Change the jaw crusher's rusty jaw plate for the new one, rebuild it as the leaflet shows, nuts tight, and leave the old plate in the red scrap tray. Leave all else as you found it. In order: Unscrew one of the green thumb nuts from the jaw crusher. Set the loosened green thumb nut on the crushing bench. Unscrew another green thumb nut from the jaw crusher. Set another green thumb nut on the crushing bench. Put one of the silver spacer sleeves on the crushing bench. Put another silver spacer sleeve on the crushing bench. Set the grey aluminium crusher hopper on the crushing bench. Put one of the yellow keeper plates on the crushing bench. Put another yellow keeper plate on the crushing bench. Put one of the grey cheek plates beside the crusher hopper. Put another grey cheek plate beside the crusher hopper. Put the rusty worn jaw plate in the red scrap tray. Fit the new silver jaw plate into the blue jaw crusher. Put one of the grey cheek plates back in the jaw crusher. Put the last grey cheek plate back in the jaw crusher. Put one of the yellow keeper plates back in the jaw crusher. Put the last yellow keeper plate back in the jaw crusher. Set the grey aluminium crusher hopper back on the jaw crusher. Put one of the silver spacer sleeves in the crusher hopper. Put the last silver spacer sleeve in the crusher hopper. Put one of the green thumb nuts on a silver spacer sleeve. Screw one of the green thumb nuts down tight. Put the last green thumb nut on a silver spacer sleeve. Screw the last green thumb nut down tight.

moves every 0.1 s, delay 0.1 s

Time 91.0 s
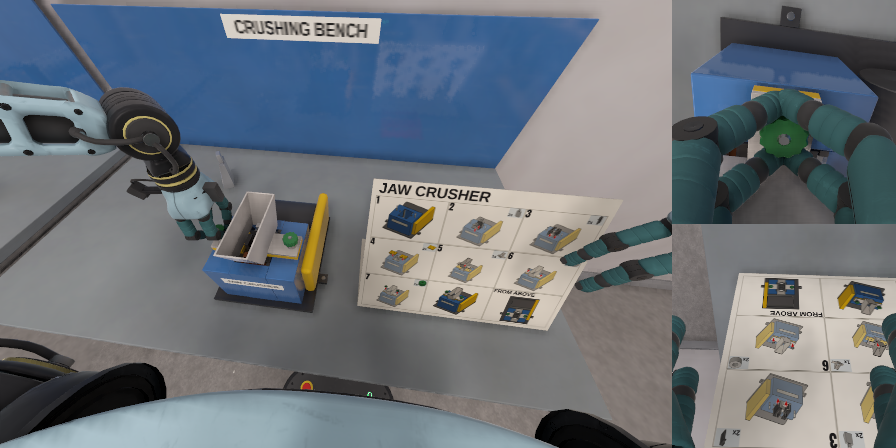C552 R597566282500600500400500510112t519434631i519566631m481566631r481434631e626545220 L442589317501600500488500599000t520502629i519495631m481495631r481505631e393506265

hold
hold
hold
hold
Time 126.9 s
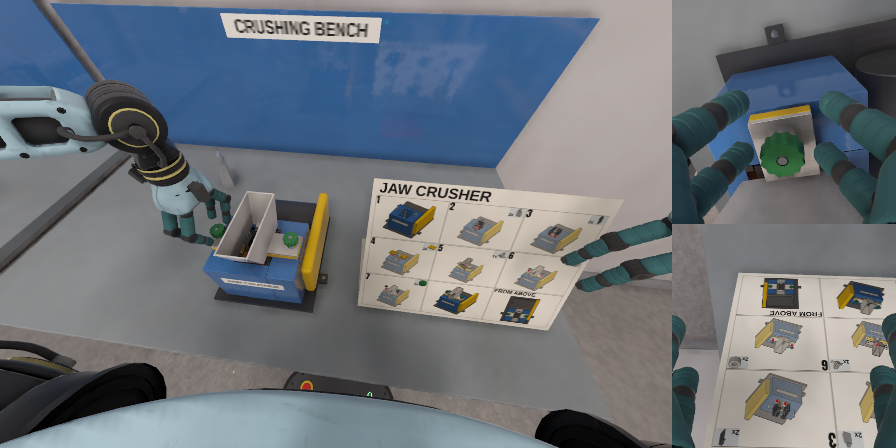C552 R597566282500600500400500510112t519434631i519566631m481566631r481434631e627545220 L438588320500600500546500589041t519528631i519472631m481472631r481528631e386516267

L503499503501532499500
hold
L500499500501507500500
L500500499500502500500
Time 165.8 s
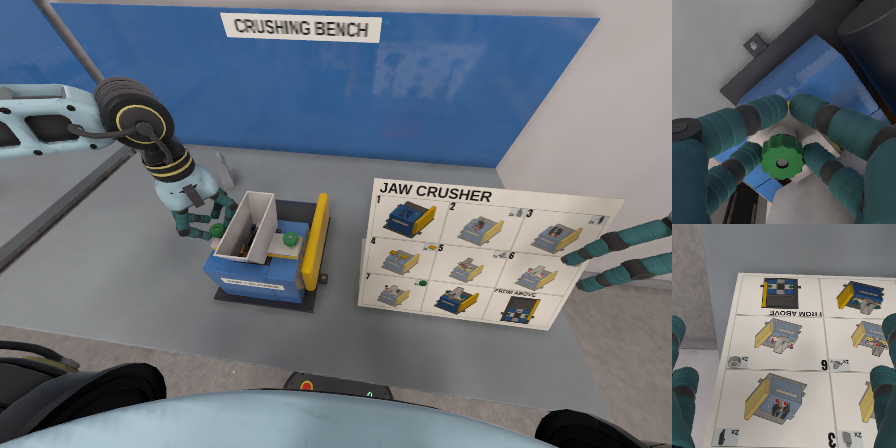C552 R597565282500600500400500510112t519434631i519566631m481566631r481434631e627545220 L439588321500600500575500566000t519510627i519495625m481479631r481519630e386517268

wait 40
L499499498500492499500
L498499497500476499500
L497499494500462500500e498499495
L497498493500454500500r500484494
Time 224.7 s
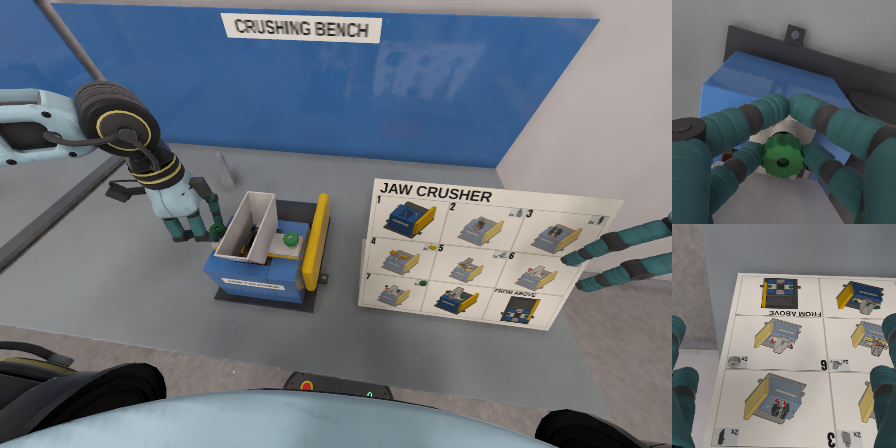C552 R597566282500600500400500510112t519434631i519566631m481566631r481434631e627545221 L437587316500600501473499596000t519510627i519496626m481480631r481519630e385515263

L503499496500474500500
L502499498
hold
hold
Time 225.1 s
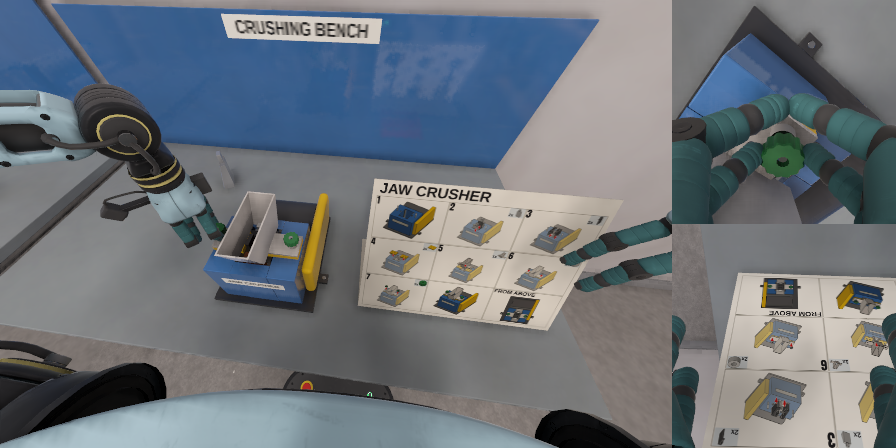C552 R597566282500600500400500510112t519434631i519566631m481566631r481434631e627545221 L438587315500600501446499584000t519510627i519496626m481480631r481519630e386514262

hold
hold
L501499502500516500500m500518493
L500499505500532500500t500502501i500497501m500514495r500487495
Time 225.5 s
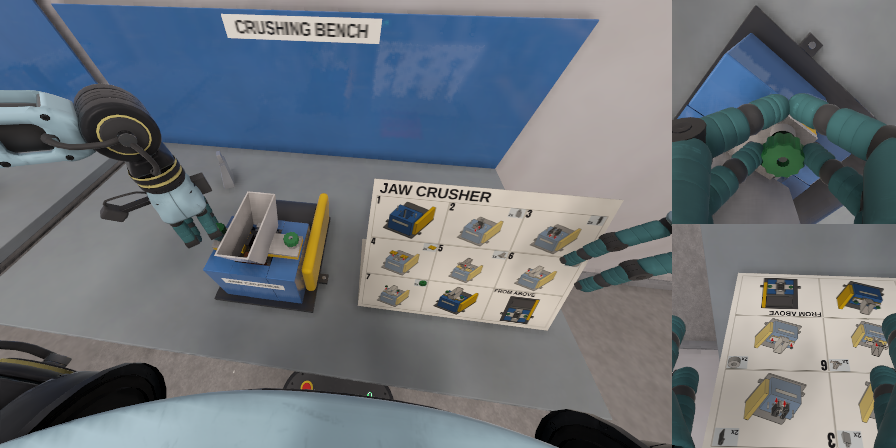C552 R597566282500600500400500510112t519434631i519566631m481566631r481434631e627545221 L438587315500600501449499586000t519510627i519496626m481480631r481519630e386514262

L499500507500544500500t500510503i500487504m500503498r500498499
L500500508500548500500t500517504i500479505m500494500r500507500
L500500508500549500500t500516503i500479504m500492500r500509501
L500500508500549500500m500492501r500510501
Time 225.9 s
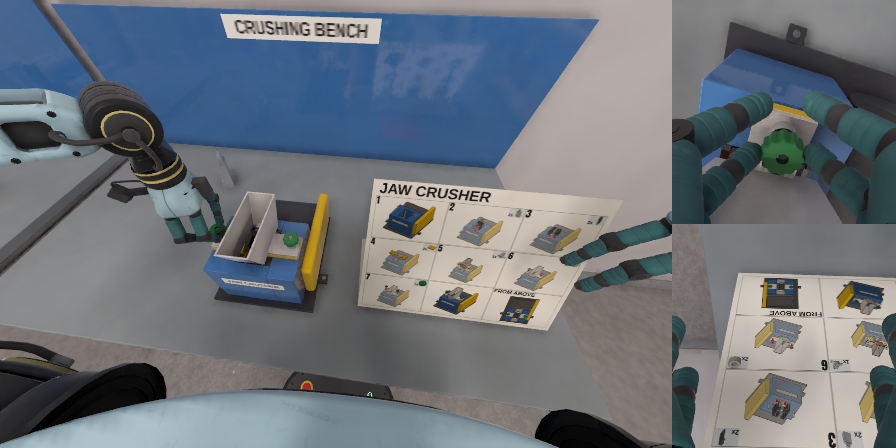C552 R597566282500600500400500510112t519434631i519566631m481566631r481434631e626545220 L437587318500600500499500600030t519524631i519479630m481476631r481524631e385517265

L501500506500549499500i500493501r500505500
L502499506500549499500t500501500m500498500r500502500
L503499505501549500500
L504499505501547500500
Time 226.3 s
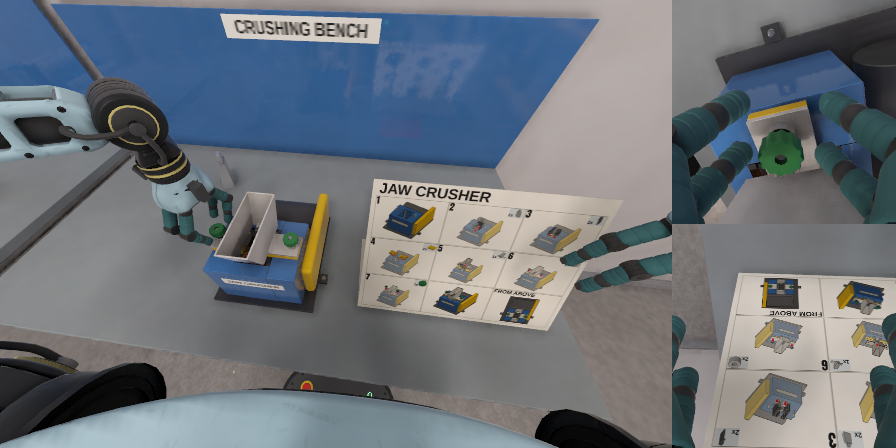C552 R597566282500600500400500510112t519434631i519566631m481566631r481434631e627545220 L438587320500600500553500585040t519528631i519472631m481472631r481529631e385518267

L503500503501534500500
hold
hold
hold
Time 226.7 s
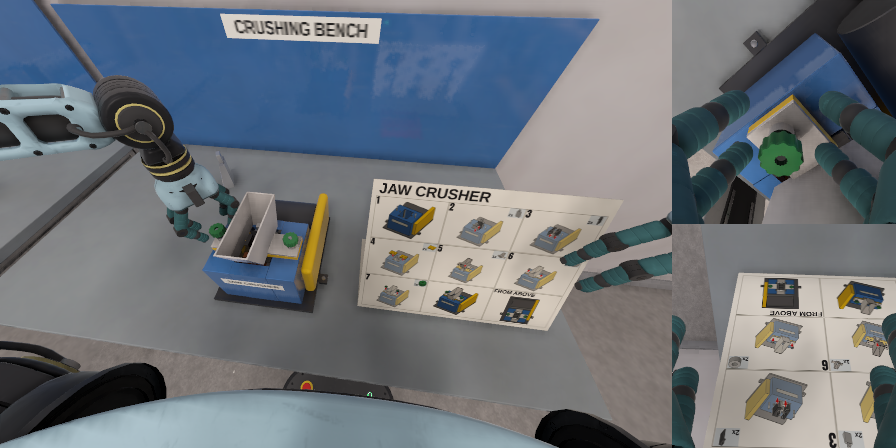C552 R597566282500600500400500510112t519434631i519566631m481566631r481434631e627545220 L439587321500600500575500566040t519528631i519472631m481472631r481529631e385518268

hold
hold
Lt500488500i500512500m500512500r500488500
hold
Lt500489500i500511500m500512500r500488500
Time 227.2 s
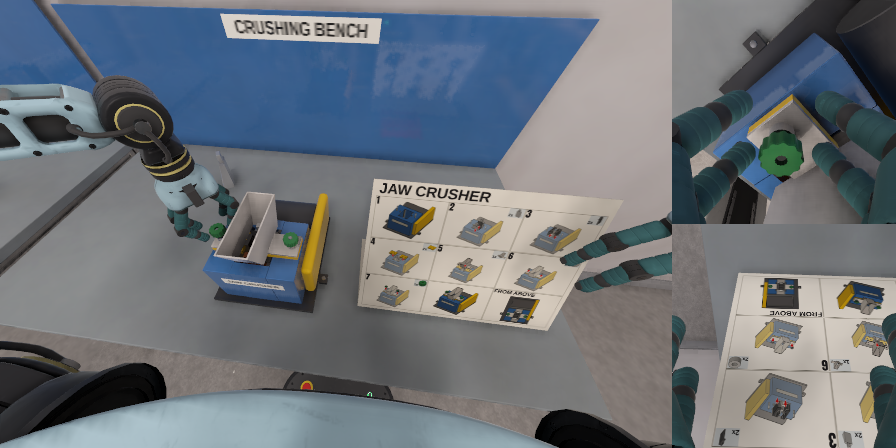C552 R597566282500600500400500510112t519434631i519566631m481566631r481434631e627545220 L439587321500600501575499566025t519520631i519479631m481477631r481521631e385518268

Lt500500499i500502499m500504499r500498499
Lt500498498i500506497m500510496r500492496
Lt500494496i500512494m500517493r500485493
Lt500492496i500513494m500519492r500483493
Lt500495498m500518493
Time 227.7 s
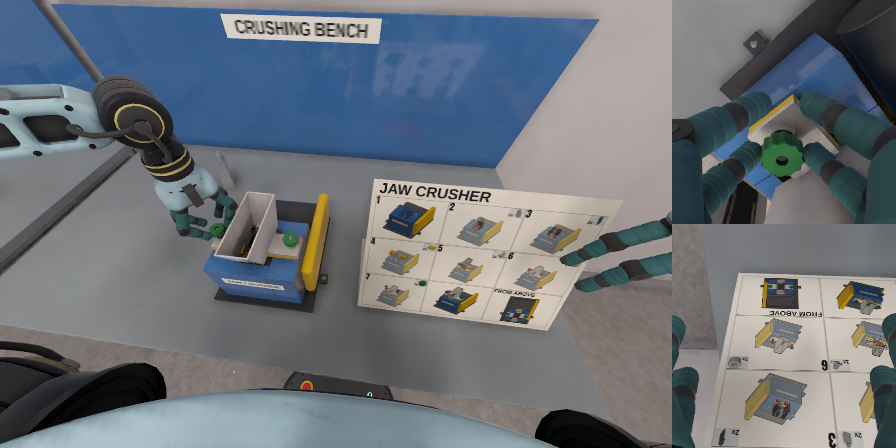C552 R597566282500600500400500510112t519434631i519566631m481566631r481434631e627545220 L439588321500600500575499566008t519513628i519490628m481479631r481519630e385518268

Li500504498
Li500501500
hold
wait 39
L499499498500492500500
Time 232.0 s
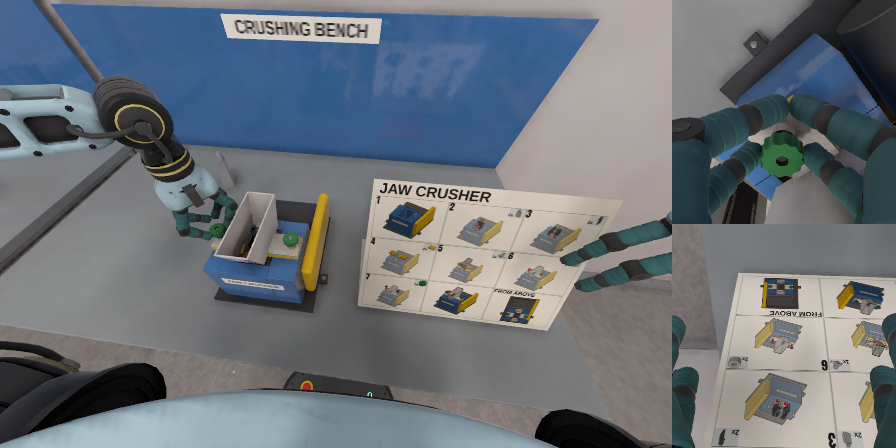C552 R597566282500600500400500510112t519434631i519566631m481566631r481434631e627545220 L439588321500600501575499566000t519510627i519495625m481479631r481519630e385518268

L497499497500476500500e498502497
L496499495500462500500
L496499493500454500500
L497499492500452500500
